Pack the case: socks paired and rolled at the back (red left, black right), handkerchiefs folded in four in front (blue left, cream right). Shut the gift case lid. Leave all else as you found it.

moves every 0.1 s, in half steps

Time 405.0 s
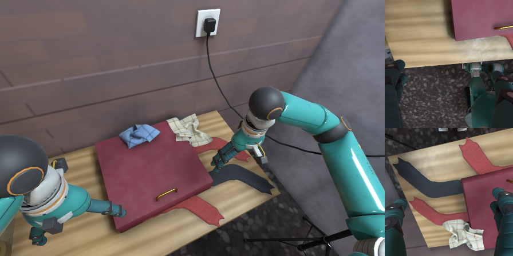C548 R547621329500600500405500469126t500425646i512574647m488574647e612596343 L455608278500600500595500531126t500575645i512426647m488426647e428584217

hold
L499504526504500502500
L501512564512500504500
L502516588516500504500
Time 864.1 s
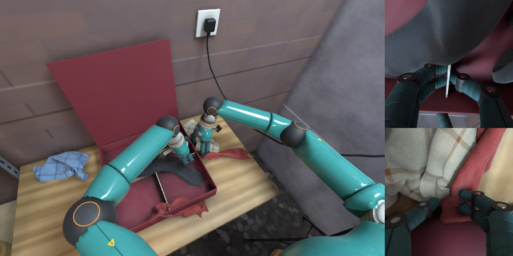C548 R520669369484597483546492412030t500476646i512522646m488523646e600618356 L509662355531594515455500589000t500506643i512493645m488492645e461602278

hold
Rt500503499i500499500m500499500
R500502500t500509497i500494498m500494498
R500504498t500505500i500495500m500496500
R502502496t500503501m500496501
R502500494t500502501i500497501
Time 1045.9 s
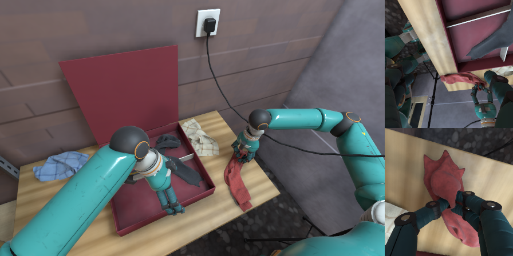C548 R566667362499600500569501428001t500492644i512509646m488510646e642608362 L500627307537593505485500599110t500564646i512437647m488437647e448588237

R506454508500526500500t500481501i500517500m500517500
R504466506500520500500t500477500i500523500m500523500
R502488500500508500500i500518500m500518500
hold
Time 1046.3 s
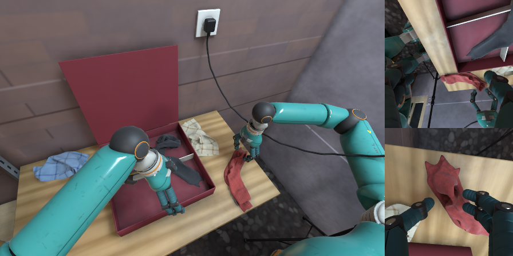C548 R567660363499600500559501419043t500469646i512529647m488529647e643604361 L500627307537593505485500599110t500564646i512437647m488437647e448587237

R500500500
hold
hold
R504498506498514498500i500499500
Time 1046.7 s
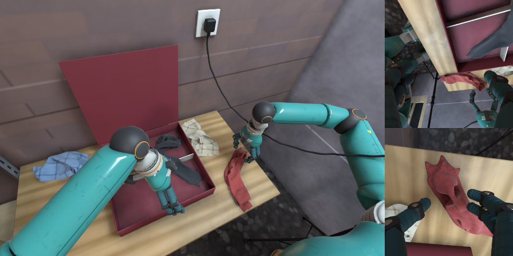C548 R567659363499600500558501418055t500463646i512536647m488536646e643604361 L500627307537593505485500599110t500564646i512437647m488437647e448587237

R506496510494530498500i500499500
R508494512494536498500t500504500i500497500m500497500
R510494510494534498500t500503500
R508494510494534498500t500503500i500497500
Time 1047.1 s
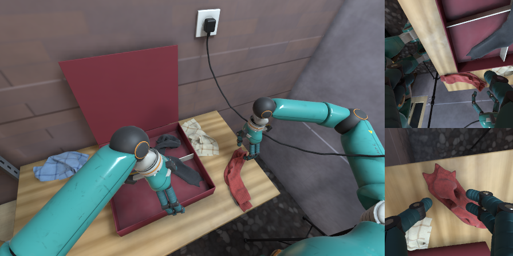C548 R569658365500600495535496406051t500466646i512533647m488534646e643604361 L500627307537593505485500599110t500564646i512437647m488437647e448587237

R508494510494534498500m500498500
R508494512496534498500t500504500i500497500m500498500
R508492512496534498500t500501500i500499500m500500501
R508492510494536500500t500504499i500497499m500497499
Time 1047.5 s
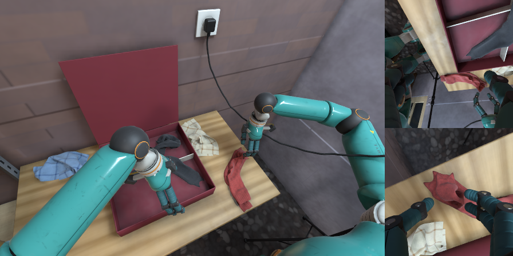C548 R571657368500600492509492401047t500468646i512531647m488533647e645603361 L500627307537593505485500599110t500564646i512437647m488437647e448587237

R508494510494536500500t500501500i500499500m500499500e508490498
R506500512494534500500t500504499i500497499m500497499
R504504512494534502500t500500501i500499500m500498500
R504508510492534502500t500503500i500498500m500498500
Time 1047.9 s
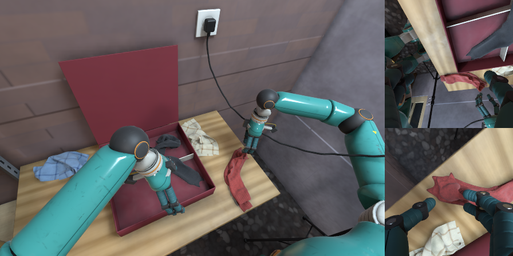C548 R572657370496599487483487402042t500471645i512529646m488530646e647603361 L500627307537593506485500599110t500564646i512437647m488437647e448588237

R506510510492534502500t500500501m500498500
R506508510494534502500t500503499i500498500
R504508510494534502500t500501500m500498501
R504508510492534502500t500504499i500498500m500498500
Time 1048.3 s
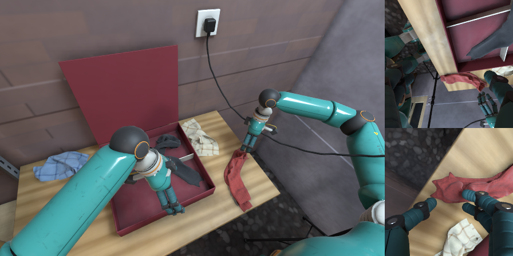C548 R573658372492598484461482410038t500473645i512528646m488528646e649604360 L500627307537593505485500599110t500564646i512437647m488437647e448588237

R504512508494532502500t500499500i500499500m500499500
R502530502496520502500
R498546498e502514500
R496548496
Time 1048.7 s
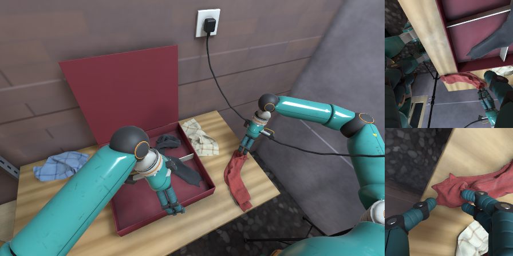C548 R573666372488598482448478417038t500472645i512527646m488527646e651607360 L500627307537593505485500599110t500564646i512437647m488437647e448588237

R496536496
R498522496
hold
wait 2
R498504500t500501500m500499500
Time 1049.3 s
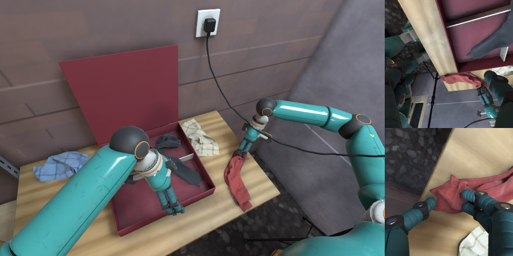C548 R572670372488598482448479417038t500472645i512527646m488527646e651609360 L500627307537593505485500599110t500564646i512437647m488437647e448587237

R498506498t500505499i500497499m500496499
R496506496t500508498i500494499m500494499
R496504494
R496500494t500507499i500494499m500494499
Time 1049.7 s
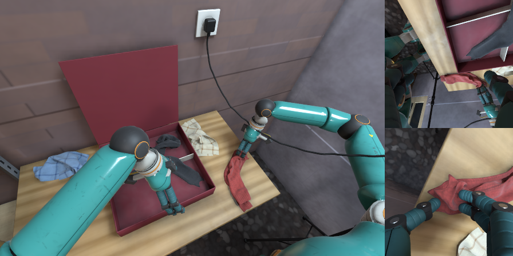C548 R572670371488598482448479417026t500479643i512522645m488522645e650609360 L500627307537593505485500599110t500564646i512437647m488437647e448587237

R496498494t500504500i500496500
R496498494t500505499i500495499m500495499
R496498496t500500503i500499502m500499502
R496498496i500498502m500499502
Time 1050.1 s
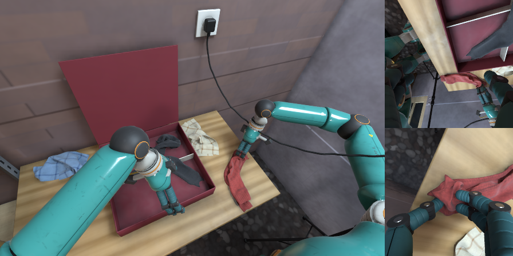C548 R571670370488598482448478417018t500483645i512518646m488518646e650609360 L500627307537593505485500599110t500564646i512437647m488437647e448587237

R498498494t500501502m500498501
R498498494t500504500i500496500m500496500
R498498496t500506500i500495500m500495500
Rt500505500i500495500m500496500
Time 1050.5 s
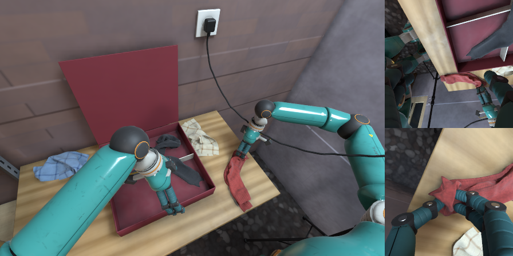C548 R570669369488598482448479417011t500487646i512514647m488514646e650609360 L500627307537593505485500599110t500564646i512437647m488437647e448587237

Rt500505500i500495500m500496500
Rt500505500i500494500m500495500
Rt500505500i500494500
Rt500505500i500494500m500495500
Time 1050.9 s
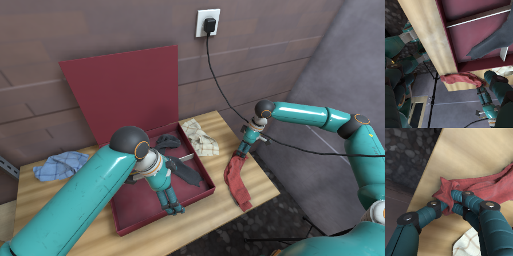C548 R570669369488598482448478417000t500492646i512508648m488510647e650609360 L500627307537593505485500599110t500564646i512437647m488437647e448587237

Rt500506500i500494500m500495500
Rt500507499i500493499m500494500
Rt500503499i500492499m500493500
Ri500495498m500492499
Rt500507497i500494497m500495497
Rt500512495i500491496m500493496
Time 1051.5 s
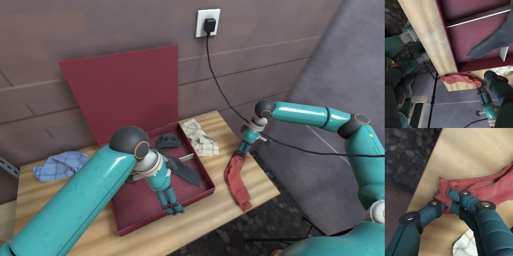C548 R570669369488598482448478417000t500491647i512506648m488507648e650609360 L500627307537593505485500599110t500564646i512437647m488437647e448587237

Rt500516493i500489495m500490495
R500494500504500498500t500517492i500487494m500489495
R498484500510500494500
R496476496516500490500
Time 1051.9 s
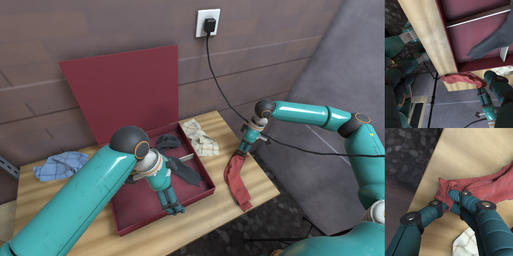C548 R570667369491599487448484416000t500493647i512506648m488507648e649608360 L500627307537593505485500599110t500564646i512437647m488437647e448587237

R494470490520500488500
R496476490516500490500
hold
hold
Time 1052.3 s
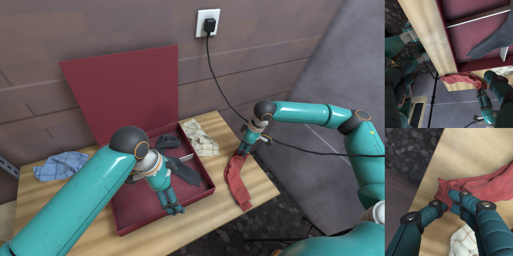C548 R570663368496600496447495415000t500493647i512506648m488507648e646604361 L500627307537593505485500599110t500564646i512437647m488437647e448587237

hold
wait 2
R496494496508500494500
R494488492518500488500
R494486490522500486500
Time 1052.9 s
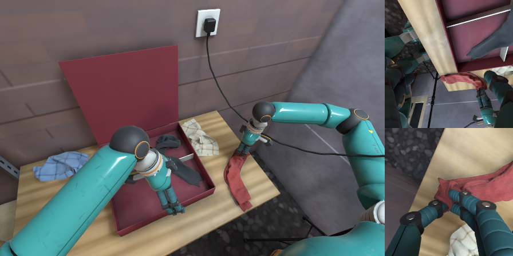C548 R569662367500600502447502415000t500493647i512506648m488507648e644603361 L500627307537593505485500599110t500564646i512437647m488437647e448587237

R494486490522500486500m500489495e468478501 Le500502500
R492490486522500485500
R488492482524500483500
R486492480526500483500
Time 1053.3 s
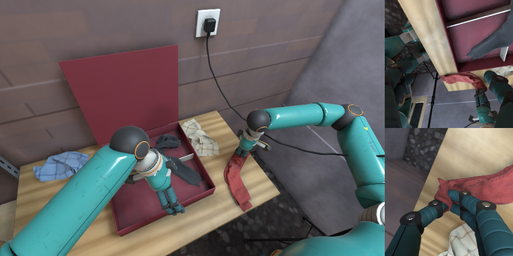C548 R568660365510598517448520417000t500493647i512506648m488507647e635599362 L500627307537593505485500599110t500564646i512437647m488437647e448588237

R488494482528502483500
R488498482528500485500e440478495 Le500500500
R488504482526500485500e438468491
R488506482524500485500e432468484
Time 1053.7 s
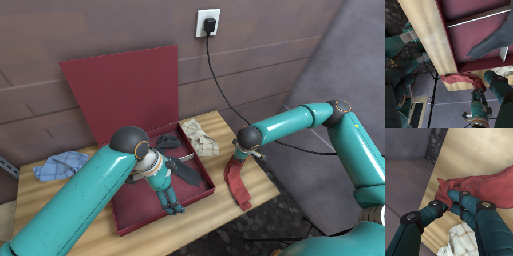C548 R566659361523589539452545425000t500493647i512506648m488507647e622595361 L500627307537593505485500599110t500564646i512437647m488437647e448587237

R488508482524500483500e426472482 Le502500502
R488518480526500483500i500488495e422482478
R486522482526500487500e421486474
R494522486514500490500e448498483
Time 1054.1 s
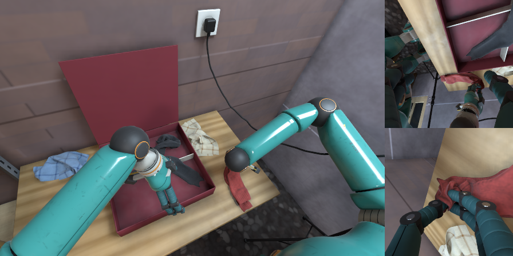C548 R563663357534576555459565436000t500493647i512506648m488507647e606591356 L500627307537593505485500599110t500564646i512437647m488437647e448587237

Re480496494
R500502500500500500500
hold
hold
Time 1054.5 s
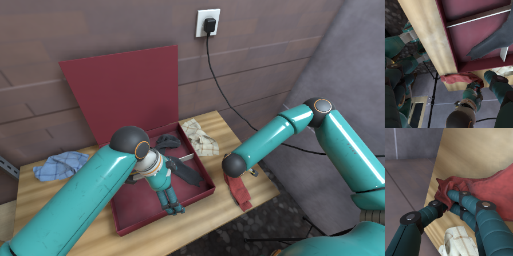C548 R563663357535575557460567437000t500493647i512506648m488507647e603590355 L500627307537593505485500599110t500564646i512437647m488437647e448587237

R494498490486500508500e514484500
R488496480474500515500e530472503
R487498476468500519500e538482507
R485502478470500519500
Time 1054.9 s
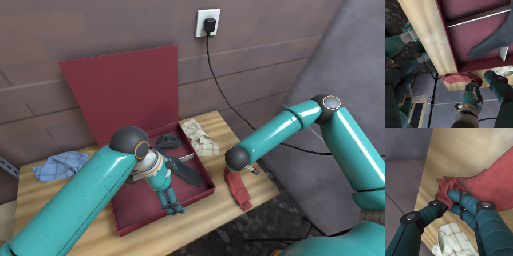C548 R561663353529583547456555429000t500493647i512506648m488507647e608587356 L500627307537593505485500599110t500564646i512437647m488437647e448587237

R490504488482500512500
R496502496
hold
hold
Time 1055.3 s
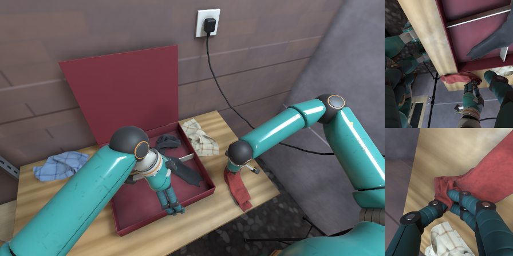C548 R559664351522590537452544424000t500493647i512506648m488507647e611587357 L500627307537593505485500599110t500564646i512437647m488437647e448587237

R498502496490500506500t500515493
R496504490480500512500t500512495i500491496m500492497
R494502490478500514500t500499497i500503498m500503498
R494500492480500514500t500499498i500501498m500500499
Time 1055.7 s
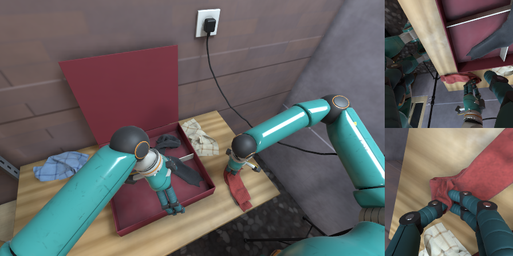C548 R558664349515596525449529419000t500492646i512507647m488508646e616589358 L500627307537593505485500599110t500564646i512437647m488437647e448587237

R496498494480500514500t500490499i500510499m500509500
R496498494480500512500t500494500i500506500m500505501
R494498494482500512500t500488500i500512500m500512500
R494500494482500512500t500497500i500504500m500504500
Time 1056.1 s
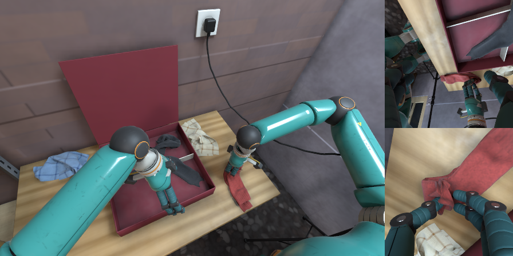C548 R557664347507599513447514416013t500484646i512515646m488514647e623591360 L500627307537593505485500599110t500564646i512437647m488437647e448587237

R496500494480500512500t500491500i500510500m500510500
R498500494478500514500t500497500i500504500m500504500
R498504494476500515500t500491500i500509500m500509500
R498508494472500517500t500497500i500503500m500503500e542518503
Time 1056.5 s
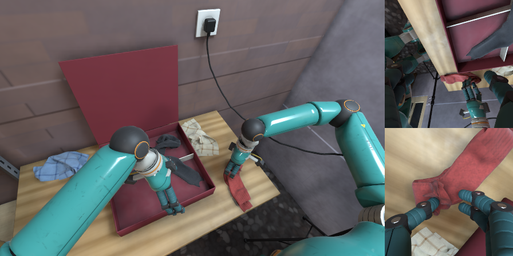C548 R556665345495600493447492416032t500475646i512524646m488524647e630595361 L500627307537593505485500599110t500564646i512437647m488437647e448587237

R498508498474500517500t500494500i500506500m500506500 Le500498500
R500508502478500515500e536524503
R500504502486500510500i500503500
Rt500498500
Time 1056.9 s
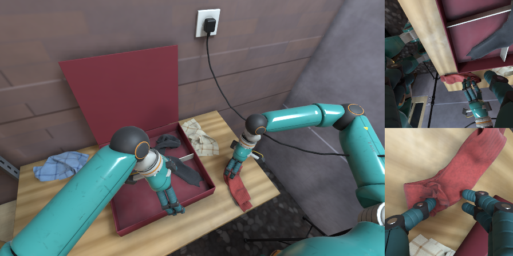C548 R556666345486597480449475418040t500471646i512528646m488528647e637599362 L500627307537593505485500599110t500564646i512437647m488437647e448588237

Rt500498500
hold
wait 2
R500502500
R500504500
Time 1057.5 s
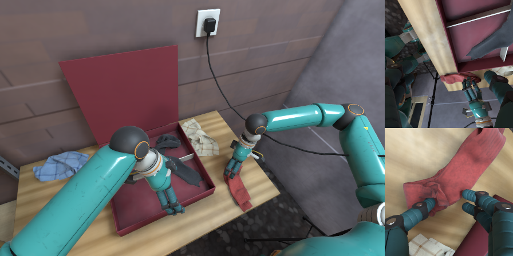C548 R555666345486597480448476418041t500470645i512528646m488528647e637599361 L500627307537593505485500599110t500564646i512437647m488437647e448588237

hold
hold
hold
R502482502
R504466506i500501500m500501500
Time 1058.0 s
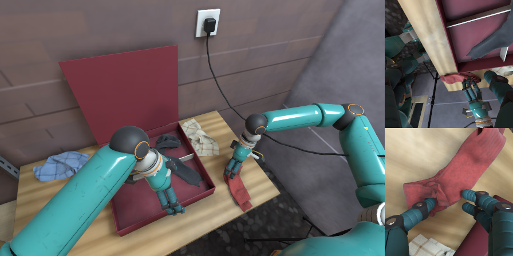C548 R556666345487597480448476418041t500470645i512528646m488528647e638598361 L500627307537593505485500599110t500564646i512437647m488437647e448588237

R514468518498498502500
R523480533496496502500t500499500i500502500m500502500
R527484541496494502500
R525486541496496502500
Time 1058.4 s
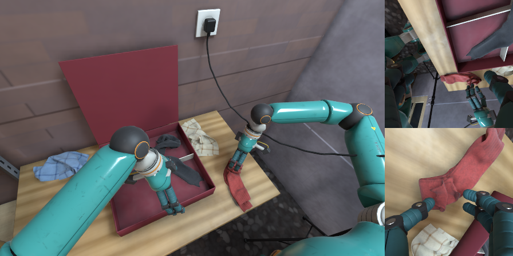C548 R560659351486596477451473417043t500469645i512530646m488530647e643597361 L500627307537593505485500599110t500564646i512437647m488437647e448588237

R513492524498498502500
hold
R500500500
hold
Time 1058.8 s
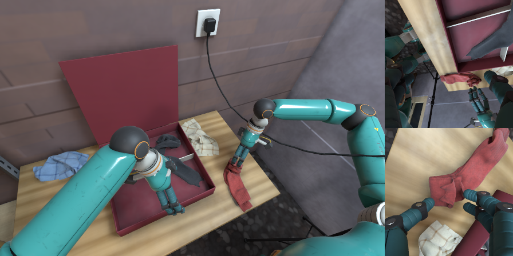C548 R562658354485596476452472417044t500469645i512530646m488530647e645598360 L500627307537593505485500599110t500564646i512437647m488437647e448588237

hold
hold
hold
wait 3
R504510506494500502500t500503500i500497500m500496500
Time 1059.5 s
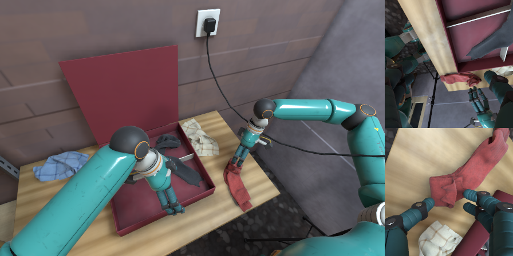C548 R562658354485596476452472417044t500469645i512530646m488530647e645598360 L500627307537593505485500599110t500564646i512437647m488437647e448588237

R506522512490500506500i500498500m500497500e510512500
R508528516488500508500t500506499i500495500m500495499
R508526516490500506500t500505500i500495500m500494500
R506526508492500504500t500504500i500495500m500495500
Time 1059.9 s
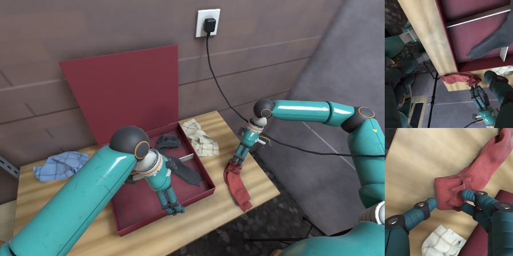C548 R563663357481593469454464419034t500474645i512526646m488525646e647601360 L500627307537593505485500599110t500564646i512437647m488437647e448587237

R500526500t500501500i500499500m500499500
R496526498t500506499i500495499m500496499
R496524496t500502500i500499500m500498500
R498514498t500505499i500496499m500495499
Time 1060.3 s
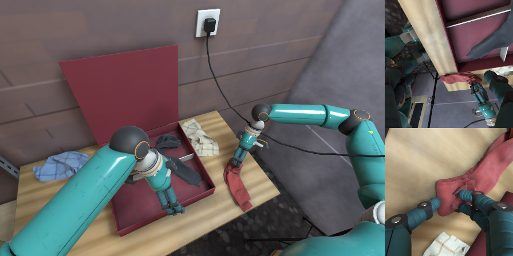C548 R563669357480592467454462420026t500479645i512522646m488521646e647604361 L500627307537593505485500599110t500564646i512437647m488437647e448587237

Rt500501500i500499500m500499500
R500502500t500504499i500497499m500497499
hold
Rt500502500i500498500m500498500
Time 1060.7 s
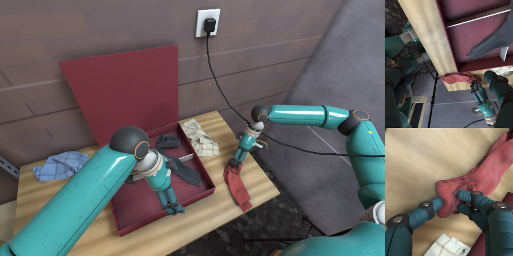C548 R563669357480592467454462420022t500481644i512520646m488519646e647605361 L500627307537593505485500599110t500564646i512437647m488437647e448587237

hold
Rt500499501i500500501m500500501
R502502504t500498500
R506504508t500499501i500499501
R504506506t500502500i500499500m500498500
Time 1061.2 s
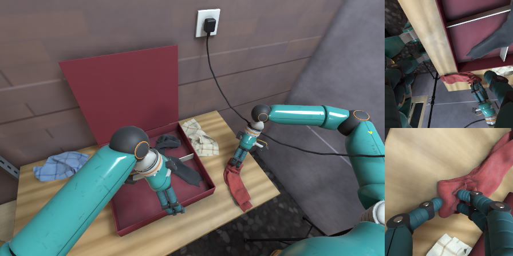C548 R563670357480592467454462420021t500481645i512520647m488519647e647605361 L500627307537593505485500599110t500564646i512437647m488437647e448587237

R500504500t500506498i500495498m500495498
R498504496t500510497i500492497m500491497
R496502496
R496500494i500495499
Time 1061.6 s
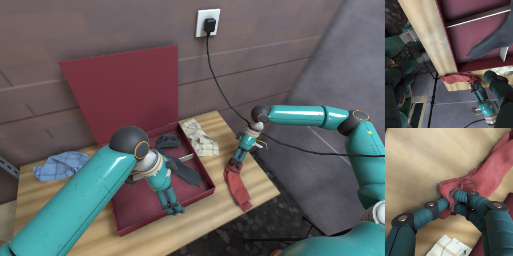C548 R563670357480592467454462420006t500490642i512514644m488513645e647605361 L500627307537593505485500599110t500564646i512437647m488437647e448587237

R496498494t500504499i500496499m500495499
R498498494i500496499m500495499
R498500496t500503499
R498500498t500504499i500496500m500496499
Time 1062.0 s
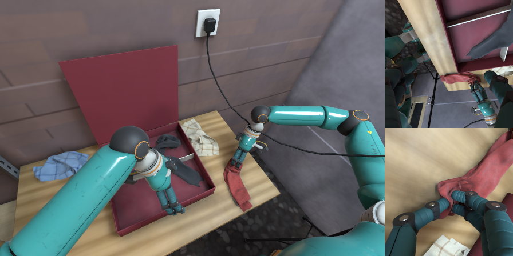C548 R562670356480592468454462420003t500491642i512512644m488511644e647605361 L500627307537593505485500599110t500564646i512437647m488437647e448587237

hold
hold
Rt500504498i500496499m500495499
Rt500505498
hold
Ri500496499m500495499
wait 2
R500492500510500494500m500495498
R498482500522500488500t500506498e482468500 Le500500500
